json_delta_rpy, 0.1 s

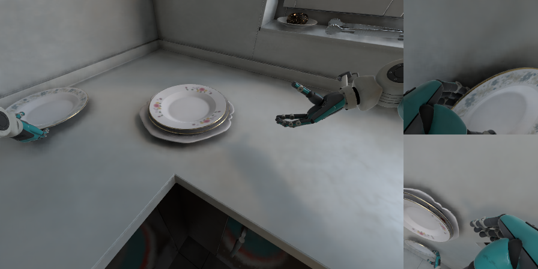R 395 -260 123, 58 81 7, -16 19 -97, 63, tips 10 -8 81, 14 69 82, 3 70 83, -8 70 80, -19 69 68. L 556 358 40, 96 25 -14, 14 3 99, 40, tips 10 -6 82, 14 -55 83, 3 -56 83, -8 -56 81, -18 -56 72. Head -12 45. Camera 140 -18 328, 69 -15 -71, -21 -98 0

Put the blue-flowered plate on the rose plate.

{"left": {"position": {"x": 0.8, "y": -0.1, "z": -0.6}, "grip": 0.51, "thumb": {"thumb_x": 0.0, "thumb_y": -2.1, "thumb_z": 0.0}, "index": {"index_x": 0.0, "index_y": -1.3, "index_z": 0.1}, "middle": {"middle_x": 0.0, "middle_y": -0.9, "middle_z": 0.1}, "little": {"little_x": 0.0, "little_y": 1.1, "little_z": 0.1}}}
